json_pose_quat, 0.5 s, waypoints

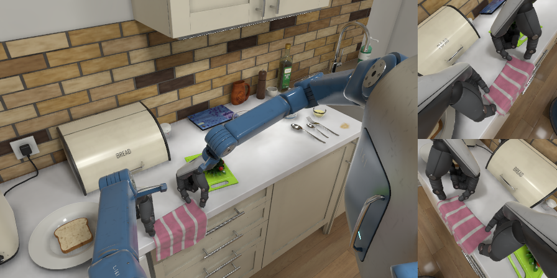R 579 -319 937, -13 20 -97, 93 -32 -20, 23, tips 22 35 176, 21 97 178, 9 61 105, -14 57 94, -30 55 85. L 698 -185 937, -21 13 -97, -34 92 20, 22, tips 21 -36 176, 21 -96 178, 9 -61 105, -14 -57 94, -30 -55 85. Camera 370 439 1765, 16 -80 -58, -98 -19 -2
{"right": {"position": [0.579, -0.319, 0.937], "rotation": [0.123, -0.814, -0.568, -0.004], "gripper": 0.023, "thumb": [0.022, 0.035, 0.176], "index": [0.021, 0.097, 0.178], "middle": [0.009, 0.061, 0.105], "ring": [-0.014, 0.057, 0.094], "little": [-0.030, 0.055, 0.085]}, "left": {"position": [0.698, -0.185, 0.937], "rotation": [0.092, 0.184, -0.975, -0.086], "gripper": 0.022, "thumb": [0.021, -0.036, 0.176], "index": [0.021, -0.096, 0.178], "middle": [0.009, -0.061, 0.105], "ring": [-0.014, -0.057, 0.094], "little": [-0.030, -0.055, 0.085]}}

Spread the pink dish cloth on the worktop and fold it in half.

{"right": {"position": [0.602, -0.348, 0.934], "rotation": [0.123, -0.814, -0.567, -0.002], "gripper": 0.025, "index": [0.021, 0.103, 0.179]}, "left": {"position": [0.717, -0.207, 0.933], "rotation": [0.090, 0.185, -0.975, -0.088], "gripper": 0.025, "index": [0.020, -0.103, 0.179], "middle": [0.008, -0.062, 0.105], "ring": [-0.014, -0.057, 0.093], "little": [-0.029, -0.055, 0.085]}}
